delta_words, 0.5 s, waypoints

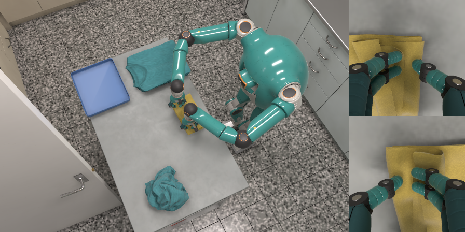R 2 1765 846, 0 100 1, 91 0 42, 11, tips 0 -14 144, 12 14 146, -12 14 146. L 70 1764 707, 0 100 0, -91 0 -42, 13, tips 0 16 145, 12 -15 146, -12 -15 147. Base. Camera 1794, -1 92 40, 100 1 0

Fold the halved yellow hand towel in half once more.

R away 1 tipaway 0 open 3t500498501i500501501m500501501 L up 1 tipaway 0 open 1t500500500i500500500m500500500
